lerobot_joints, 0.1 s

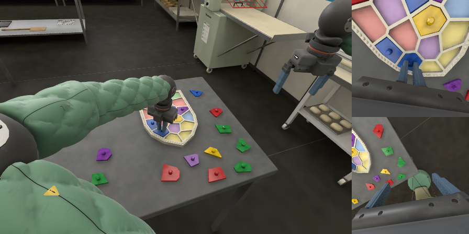R joints 101 18 -65 101 -73 115 -91, 638 69 307, 0 0 -100, 0 -100 0, 110. L joints -31 126 20 109 115 -66 2, 702 484 38, 0 0 -100, -46 -89 0, 13. Torso joints 530. Base. Camera 177 482 615, 72 -7 -69, -3 -100 8
{"right_j1.pos": 101.3, "right_j2.pos": 18.4, "right_j3.pos": -65.0, "right_j4.pos": 100.8, "right_j5.pos": -73.0, "right_j6.pos": 115.2, "right_j7.pos": -91.4, "right_grip.pos": 100, "left_j1.pos": -31.3, "left_j2.pos": 125.7, "left_j3.pos": 19.7, "left_j4.pos": 108.5, "left_j5.pos": 114.5, "left_j6.pos": -66.1, "left_j7.pos": 2.2, "left_grip.pos": 12, "t1.pos": 530.0, "forward.pos": 0.0, "left.pos": 0.0, "turn_left.pos": 0.0}

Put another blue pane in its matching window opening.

{"right_j1.pos": 101.3, "right_j2.pos": 18.4, "right_j3.pos": -65.0, "right_j4.pos": 100.8, "right_j5.pos": -73.0, "right_j6.pos": 115.2, "right_j7.pos": -91.5, "right_grip.pos": 100, "left_j1.pos": -31.5, "left_j2.pos": 125.7, "left_j3.pos": 19.7, "left_j4.pos": 108.4, "left_j5.pos": 114.5, "left_j6.pos": -65.9, "left_j7.pos": 2.2, "left_grip.pos": 9, "t1.pos": 530.0, "forward.pos": 0.0, "left.pos": 0.0, "turn_left.pos": 0.0}
